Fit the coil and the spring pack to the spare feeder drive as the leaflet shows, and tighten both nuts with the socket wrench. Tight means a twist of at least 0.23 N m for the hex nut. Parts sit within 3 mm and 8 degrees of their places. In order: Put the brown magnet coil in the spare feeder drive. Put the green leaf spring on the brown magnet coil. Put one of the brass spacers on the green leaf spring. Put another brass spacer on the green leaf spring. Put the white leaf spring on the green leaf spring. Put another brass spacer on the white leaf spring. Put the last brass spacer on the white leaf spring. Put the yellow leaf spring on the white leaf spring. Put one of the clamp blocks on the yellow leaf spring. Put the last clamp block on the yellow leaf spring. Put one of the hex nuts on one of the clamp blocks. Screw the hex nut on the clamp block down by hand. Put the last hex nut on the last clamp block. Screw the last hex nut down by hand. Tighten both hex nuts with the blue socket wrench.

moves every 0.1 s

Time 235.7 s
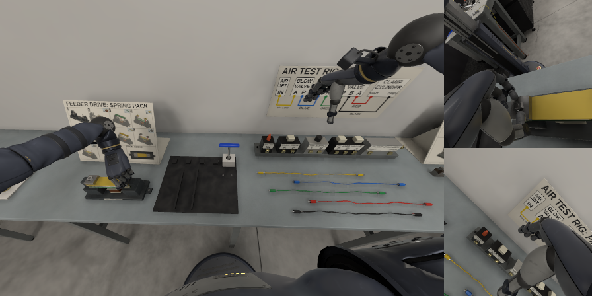C549 R575566350500600500483500599096t515488623i521606624m504606625r487607622l472604602e629522262 L402634325500600500461500592013t518473607i518435608m506456563r490459556l478459551e380563278

L500498501t499501499i499495500m500500504r500501502l501500502
L500494500m500501507r500501506l501501503
L500488500i500497500m500501509r500501505l501502504
L499482500t500500501i500501500m500500506l501501505
L499481500m500499504r500500502
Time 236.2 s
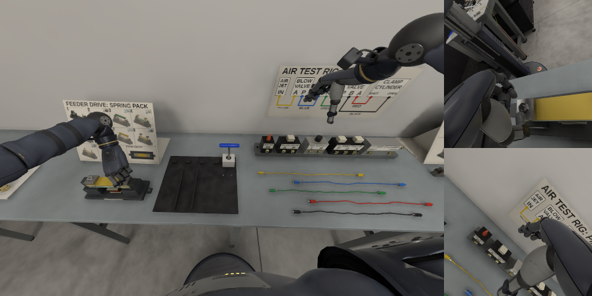C549 R575566350500600500483500599096t515488623i521606624m504606625r487607622l472604602e629522262 L402628326500600500461500592014t517474606i517432608m506457572r490460562l479461556e379561277

L500485500m500499503r500500502l500500503
L501492500r500500502l500500502
L500497500r500500502l500500502
Lr500500502
Lr500500502
hold
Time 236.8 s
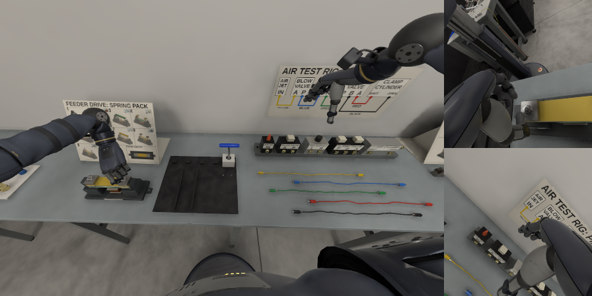C549 R575566350500600500483500599096t515488623i521606624m504606625r487607622l472604602e629522262 L402625325500600500461500592014t517473607i517433608m506456574r490460566l478461560e378560277

hold
hold
L501500501
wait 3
Lt500501501i500498503
Lt501507509i498490511
Lt502522517i498476517
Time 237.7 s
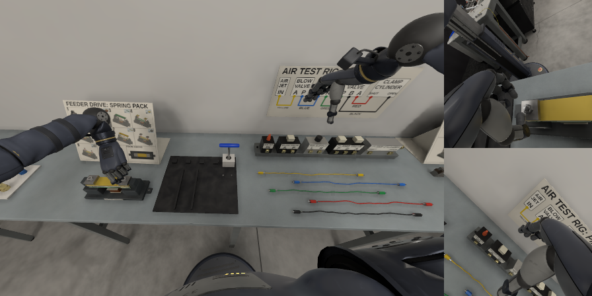C549 R575566350500600500483500599096t515488623i521606624m504606625r487607622l472604602e629522262 L402625326500600500461500592017t518475609i517429612m506456574r490460566l478461560e379560277

Lt501532515i498468512
Lt498530507i500474504
Li501486499
Lt497508499
Li500499500
hold
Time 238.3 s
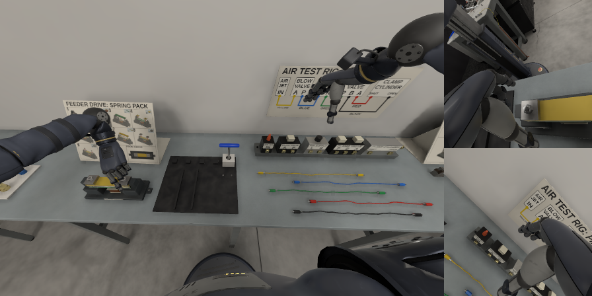C549 R575566350500600500483500599096t515488623i521606624m504606625r487607622l472604602e629522262 L402625326500600500461500592072t515512623i515394624m506456574r490460566l478461560e378560277

hold
L506499502500498500500
L514498504500496500500e504497506
L525496509500492500500
L535494513500489500500
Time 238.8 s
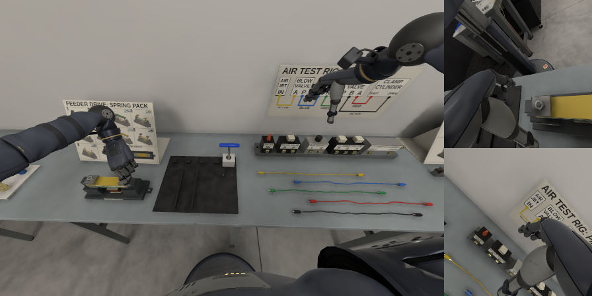C549 R575566350500600500483500599096t515488623i521606624m504606625r487607622l472604602e629522262 L408624328500600500455500589071t515512623i515394624m506456574r490460566l478461560e380559279

L543494516500486500500
L548494517500485500500e515501515
L549493517500485499500e516498516
L549492518500484499500e517497516
L548493518500484500500
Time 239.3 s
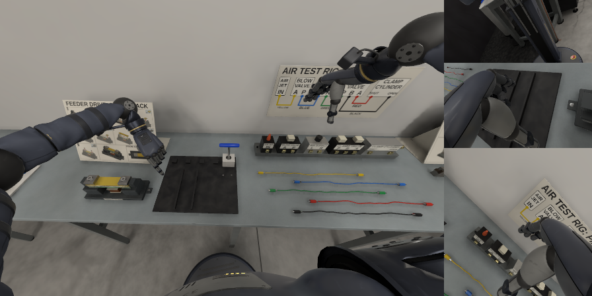C549 R575566350500600500483500599096t515488623i521606624m504606625r487607622l472604602e628522262 L435620338500600499430500572071t515512623i515394624m506456574r490460566l478461560e389559288

L549492518501484500500
L549493517501484499500
L549493517500485499500e522499516
L548493518500485500500e523496515
L548493518501484500500e522497513
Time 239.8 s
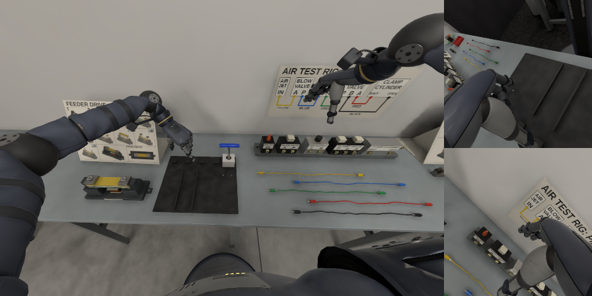C549 R575566350500600500483500599096t515488623i521606624m504606625r487607622l472604602e629522262 L462617347499600499413500549071t515512623i515394624m506456574r490460566l478461560e401559297

L549493518501484499500e524497514
L549493518501484499500
L548493517501485500500
L548492518501485500500
L549493518501484500500e533495512
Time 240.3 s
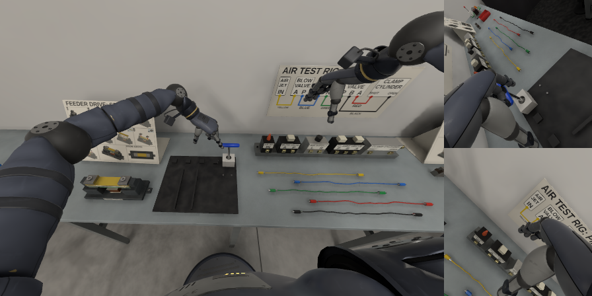C549 R575566350500600500483500599096t515488623i521606624m504606625r487607622l472604602e628522262 L486613356500600500403500525071t515512623i515394624m506456574r490460566l478461560e416557304

L548493518501484500500e533492510
L543494516501485500500e531493508
L536496513501487500500e527495506
L524500509501491499500
L513508505
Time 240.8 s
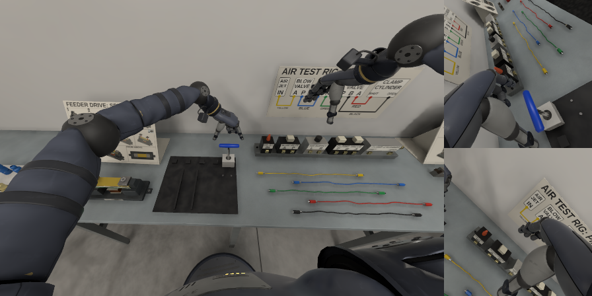C549 R575567350500600500483500599096t515488623i521606624m504606625r487607622l472604602e628522262 L507612363500600500400500499071t515512623i515394624m506456574r490460566l478461560e431555308

L505508502
hold
hold
hold
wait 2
L500505498
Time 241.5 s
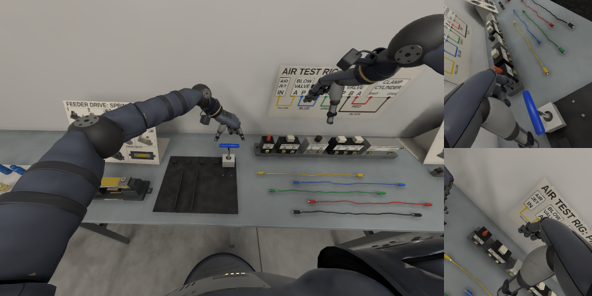C549 R575567350500600500483500599096t515488623i521606624m504606625r487607622l472604602e629522262 L508614364500600500400500500071t515512623i515394624m506456574r490460566l478461560e433557308

L500511496
L500515496
L500516498
L500513499
L500509500
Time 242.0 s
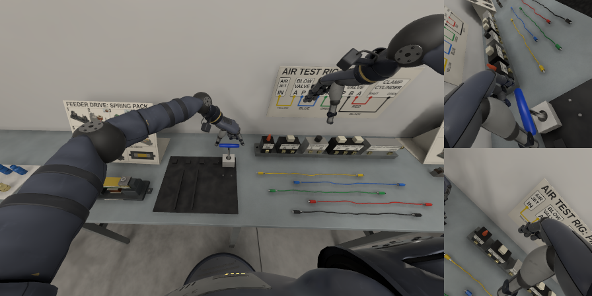C549 R575567350500600500483500599096t515488623i521606624m504606625r487607622l472604602e629522262 L509620362500600500400500500071t515512623i515394624m506456574r490460566l478461560e432561307

L500505500
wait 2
Lt500496501i500504501
hold
Lt500495501i500505501
Lt500493501i500508501
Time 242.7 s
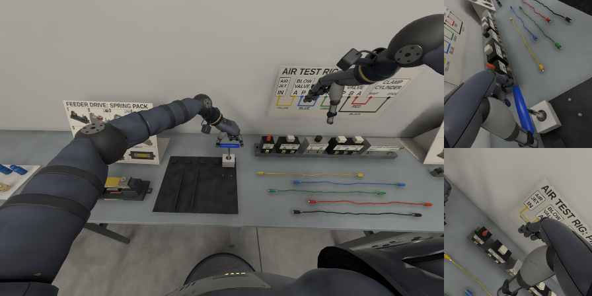C549 R575567350500600500483500599096t515488623i521606624m504606625r487607622l472604602e629522262 L509622362500600500400500500066t515508624i515398625m506456574r490460566l478461560e432562307

hold
Lt500499500i500502500
Lt500485502i500515502m500500499r500500499l501500499
Lt500468501i501531501m500500497r500500497l501500497
Lt501455498i502543497
Lt502456498i503542497m500500497r500500497
Lt502456497i503543496m500500497r500500497l501500497
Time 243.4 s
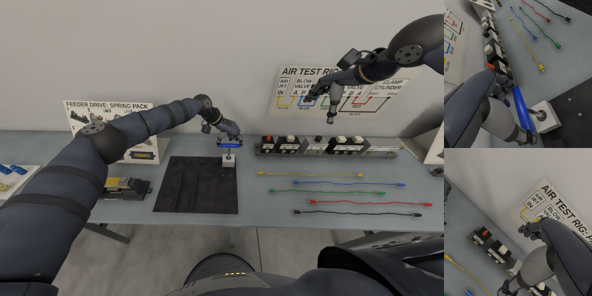C549 R575567350500600500483500599096t515488623i521606624m504606625r487607622l472604602e629522262 L509622362500600500400500500058t515503625i514404625m507456571r490460563l479461557e432562307

Lm500500497
Lm500500497r500500497
Lm500500497r500499497l500500498
hold
Lm500500497r500499498l500499498
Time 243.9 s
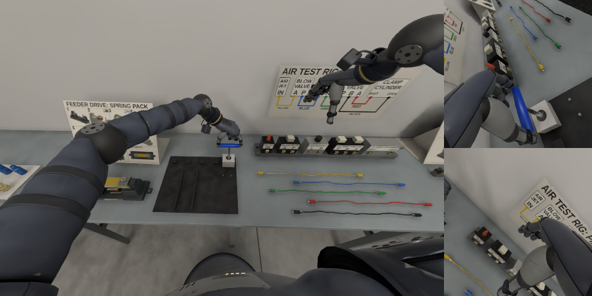C549 R575567350500600500483500599096t515488623i521606624m504606625r487607622l472604602e629522262 L508622362500600500400500500057t515503625i514404625m507456566r490459558l479461553e432562307

hold
Lm500500497r500499498
Lt501457497m500499498l500499499
L500496500
L500488500r499499499
L500479500e499486502
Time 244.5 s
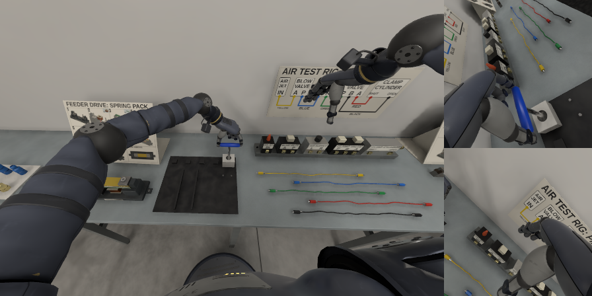C549 R575567350500600500483500599096t515488623i521606624m504606625r487607622l472604602e629522261 L509620362500600500400500500058t515503625i514404625m507455563r490458556l479459552e432560307

L500472499e497482501
L496469498e493481500
L490472496500499500500
L481479492500495500500
L471488488501490499500
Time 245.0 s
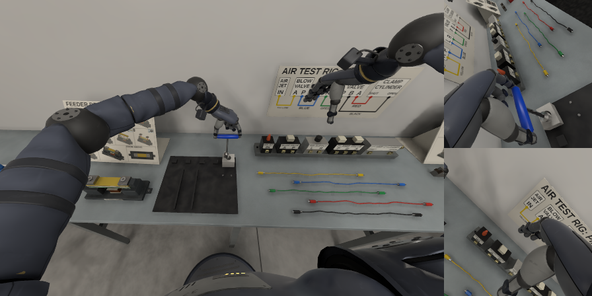C549 R575567350500600500483500599096t515488623i521606624m504606625r487607622l472604602e628522262 L504606361500600501400500496058t515503625i514404625m507455563r490458556l478459551e425551306

L461493484501485497500e447486483
L454494480501483497500e441485475
L450494479502483497500e443483470
L450494478502483497500e446484465
L450495477501483497500e452484462
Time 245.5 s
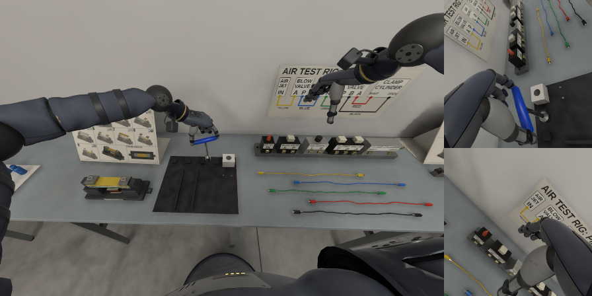C549 R575567350500600500483500599096t515488623i521606624m504606625r487607622l472604602e629522262 L481603351504600505406506467058t515503625i514404625m507455563r490458556l478459551e395543293

L451494478501483497500
L450494479502483498500
L450494479502483498500
L450495478501483498500e467496452
L450495478501483497500t500457497i504544496r500499500l500499499e470499449
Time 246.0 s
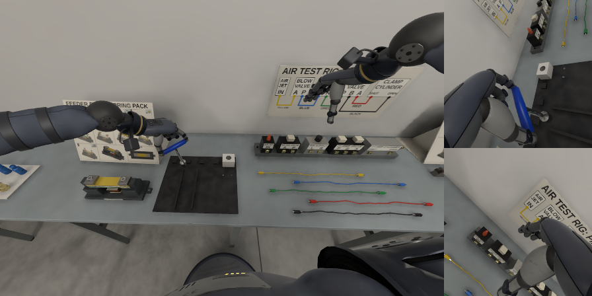C549 R575566350500600500483500599096t515488623i521606624m504606625r487607622l472604602e629522262 L456600341507599510420512441058t515503625i514404625m507455563r490458556l478459551e374538268

L450494479502483497500e473504446
L450494479502483498500e478509446
L450495478501482498500e481514443
L450495479501482498500e486516444
L450495479501483498500
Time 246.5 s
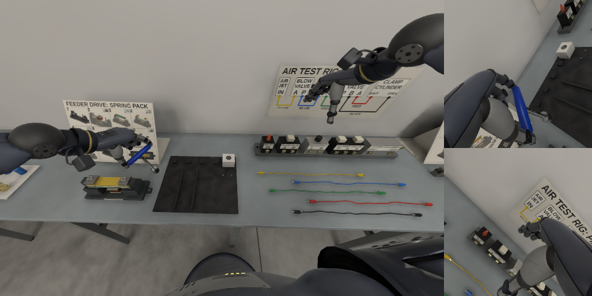C549 R575566350500600500483500599096t515488623i521606624m504606625r487607622l472604602e629522262 L426597329508598517447518417058t513502625i515404626m507455563r490457556l478458551e362544238

L450495479502483498500
L452495480502483498500
L454494481501484498500t503457497
L464497484501488499500
L478501490500492499500
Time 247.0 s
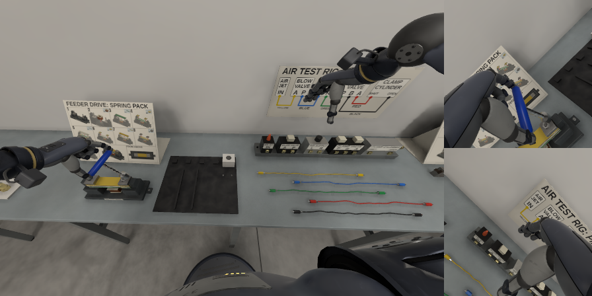C549 R575566350500600500483500599096t515488623i521606624m504606625r487607622l472604602e629522262 L402595319507597522473523406058t513502625i515404626m507455563r490457556l478458551e362556212

L490503496500496500500
L496501500
hold
Lt504457497
hold
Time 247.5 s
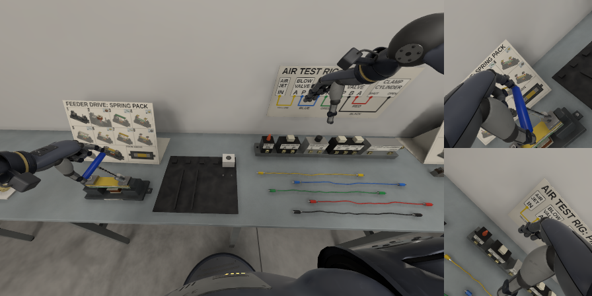C549 R575566350500600500483500599096t515488623i521606624m504606625r487607622l472604602e629522261 L399596318506597522477523405058t514502625i515404626m507455563r490457556l478458551e362557209

L500500499500499500500
L501502498501497499500
L501503498
L500503499
L500503500
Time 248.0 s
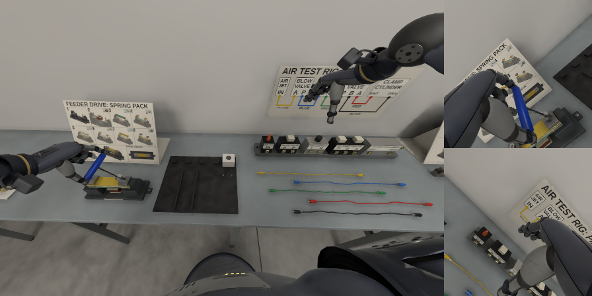C549 R575566350500600500483500599096t515488623i521606624m504606625r487607622l472604602e629522262 L399597317506597523480524405058t515503625i515404626m507455563r490457556l478458551e362557208

hold
L501500501
L501499502
L501500502
hold
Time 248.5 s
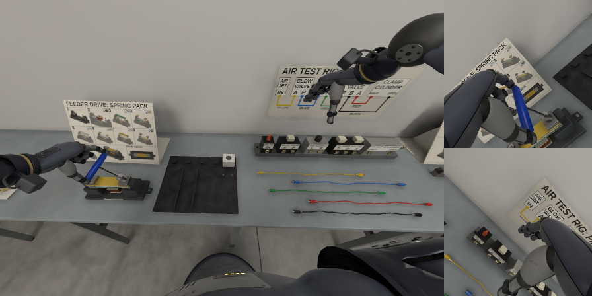C549 R575566350500600500483500599096t515488623i521606624m504606625r487607622l472604602e629522262 L399598318506597523480524405058t515503625i515404626m507455563r490457556l478458551e362557209

L500501501499499500500
L501501503497499500500
L501501505496500501500
L501501507495500502500
L502502507495500502500
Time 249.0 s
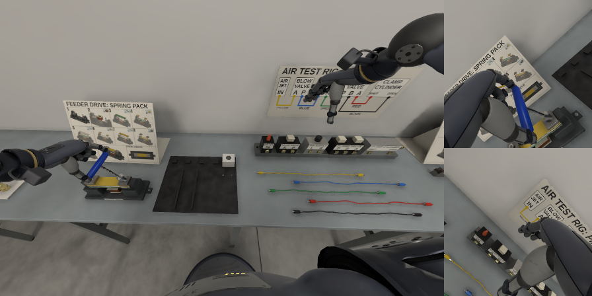C549 R575566350500600500483500599096t515488623i521606624m504606625r487607622l472604602e628522262 L400597320505598518480519404058t515502625i515404626m507455563r490457556l478458551e361554214

L502502506495500501500
L501502506495500501500
L501503507495500501500
L501503507494500501500
L501503506494500501500
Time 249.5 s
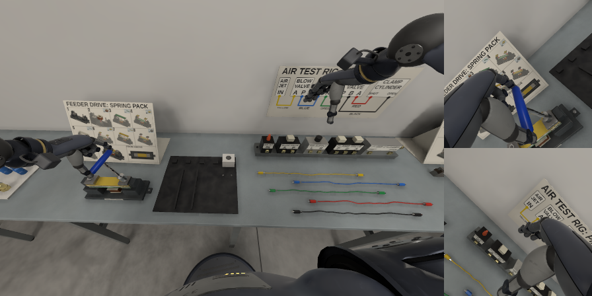C549 R575566350500600500483500599096t515488623i521606624m504606625r487607622l472604602e628522262 L401597323503599510480511403058t515502625i515404626m507455563r490457556l478458551e360550223

L501504506495500502500
L501504506495500501500
L501504504496500501500
L500504502
hold
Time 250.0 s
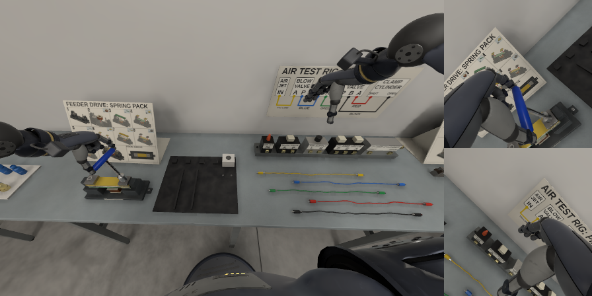C549 R575567350500600500483500599096t515488623i521606624m504606625r487607622l472604602e628522262 L401597325500600502479502402058t515502625i515404626m507455563r490457556l478458551e360547229

hold
L499501500
L499498499
L498497497502500499500
L498497493505500498500
L498497489507500498500
